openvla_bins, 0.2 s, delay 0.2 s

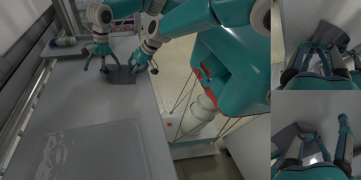R -146 -99 572, -11 76 64, -25 -65 72, 0, tips 0 -8 121, 75 0 122, 0 4 119, -75 0 122. L -7 -92 573, -42 48 77, -31 72 -62, 9, tips 0 11 123, 11 0 123, 0 -11 123, -10 0 123. Camera 1328, -2 -64 -77

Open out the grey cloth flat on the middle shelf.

128 128 128 128 128 128 0 128 128 128 128 128 128 128 128 128 128 128 128 124 129 132 128 128 128 17 128 128 128 128 128 128 128 128 128 128 128 128
